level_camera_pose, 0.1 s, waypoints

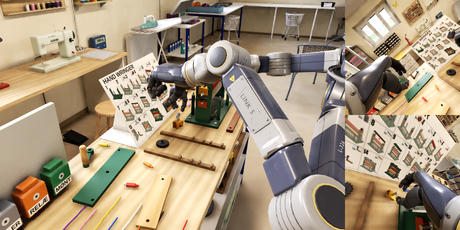R 26 502 1024, 1 100 0, -71 0 70, 26, tips 15 26 125, 24 67 125, 6 67 125, -10 40 66, -21 39 60. L -29 287 642, -33 90 27, 70 43 -58, 24, tips 15 -27 124, 23 -66 125, 6 -67 125, -10 -40 66, -21 -39 60. Base. Camera 600, 0 47 88, 100 0 0
R506625506501600500429500570026t500500500i500500500m500500500r500500500l500500500 L493572411467590527570543442024t500500500i500500500m500500500r500500500l500500500 B500500500

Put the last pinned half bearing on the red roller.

R506632506500600501429500570026t500500499r500500501l500501500 L493572411468591526569542441025i500499500r500499499
